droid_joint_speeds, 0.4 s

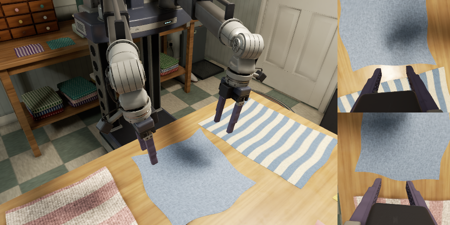R joints 25 186 206 9 -93 -107, 774 -467 933, 2 16 -99, 99 -13 0, 48. L joints -25 213 229 9 -87 -73, 810 -220 933, -2 -15 -99, -99 13 0, 48. Torso joints 680. Camera 1182 -717 1417, -63 49 -60, 61 79 1

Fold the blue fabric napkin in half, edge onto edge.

[0.00, 0.001, 0.001, 0.00, 0.00, 0.00, 0.41, 0.00, -0.001, -0.001, 0.00, 0.00, 0.00, 0.41, -0.099]
